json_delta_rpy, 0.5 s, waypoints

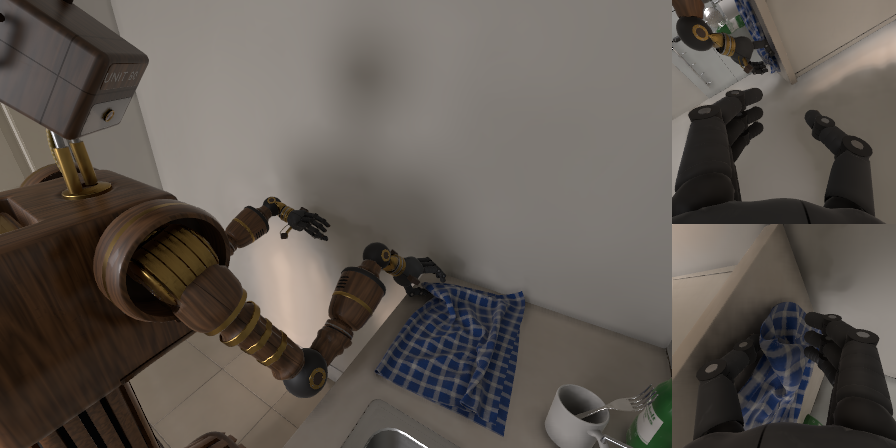R 675 -484 953, 66 -46 -60, 47 -37 80, 48, tips 0 -33 145, 23 32 147, 0 32 147, -23 32 147. L 665 -77 1007, 13 -95 -28, 48 30 -82, 49, tips 0 34 145, 23 -33 147, 0 -32 147, -23 -33 147. Camera -137 -731 1569, 72 53 -45, 59 -81 -2

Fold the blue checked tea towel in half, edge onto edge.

{"right": {"position": {"x": -2.2, "y": -1.8, "z": -2.4}, "rotation": {"roll": 3.6, "pitch": -2.2, "yaw": -4.1}, "grip": 0.32, "thumb": {"thumb_x": 0.0, "thumb_y": 4.0, "thumb_z": -0.5}, "index": {"index_x": 0.0, "index_y": -4.1, "index_z": 0.0}, "middle": {"middle_x": 0.0, "middle_y": -4.6, "middle_z": 0.0}, "ring": {"ring_x": 0.0, "ring_y": -4.1, "ring_z": 0.0}}, "left": {"position": {"x": -0.1, "y": 0.0, "z": -0.3}, "thumb": {"thumb_x": 0.0, "thumb_y": 0.0, "thumb_z": 0.1}, "index": {"index_x": 0.0, "index_y": -0.1, "index_z": 0.0}, "middle": {"middle_x": 0.0, "middle_y": -0.3, "middle_z": 0.0}, "ring": {"ring_x": 0.0, "ring_y": -0.2, "ring_z": 0.0}}}
